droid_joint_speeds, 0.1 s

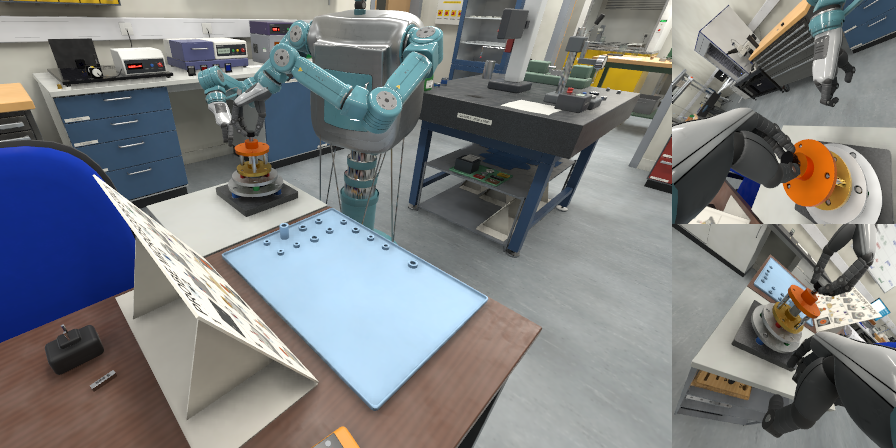R joints 26 43 -11 110 70 -82 -32, 461 -260 114, 0 1 -100, 53 85 0, 30, tips 16 16 107, 16 78 108, 6 44 74. L joints 70 6 -57 93 46 -80 16, 519 -76 212, 4 0 -100, -62 79 -3, 15, tips 15 -32 124, 24 -61 126, 6 -63 125. Torso joints 268. Base. Camera 1172 682 514, -70 -48 -53, -58 81 3

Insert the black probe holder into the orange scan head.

[0.00, 0.00, 0.00, 0.00, 0.00, 0.00, 0.00, 0.69, 0.000, 0.000, 0.000, 0.000, 0.000, 0.000, 0.000, 0.000, 0.000, -0.04, 0.01, -0.02, -0.01, -0.03, 0.04, -0.01, 1.00, 0.000, 0.000, 0.000, 0.000, 0.000, 0.000, 0.000, 0.000, 0.000, 0.000, 0.000, 0.000, 0.00]
